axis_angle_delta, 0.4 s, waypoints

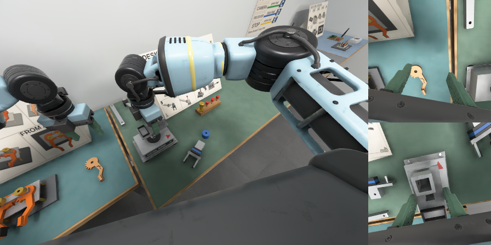R 486 31 115, -1 -1 -100, -92 -39 1, 52. L 507 258 110, -1 0 -100, 2 -100 0, 70. Base. Head -14 52. Camera 194 -17 483, 60 -15 -79, -24 -97 0

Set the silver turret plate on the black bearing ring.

right position: 0.0 0.6 -0.4; rotation: 0.59 -0.04 -0.81 0.9; gripper: 4.2
left position: 0.0 -0.1 0.0
base: 0.0 0.0 0.0
